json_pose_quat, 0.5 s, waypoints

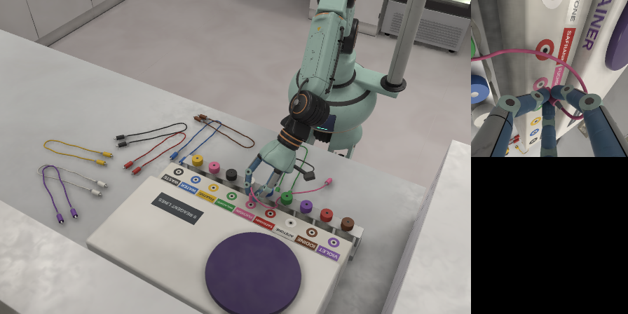R 676 60 153, 59 -23 -77, 69 -35 63, 7, tips 0 -9 147, 12 4 148, -12 5 148. Base. Camera 1360 392 1027, -62 -35 -70, -50 86 1
{"arm": {"position": [0.676, 0.060, 0.153], "rotation": [0.271, 0.798, 0.500, 0.201], "gripper": 0.007, "thumb": [0.000, -0.009, 0.147], "index": [0.012, 0.004, 0.148], "middle": [-0.012, 0.005, 0.148]}, "base": [0.000, 0.000, 0.000]}

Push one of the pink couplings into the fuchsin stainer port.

{"arm": {"position": [0.676, 0.060, 0.149], "gripper": 0.000, "thumb": [0.000, -0.007, 0.146], "index": [0.001, 0.002, 0.143], "middle": [-0.002, 0.002, 0.143]}}
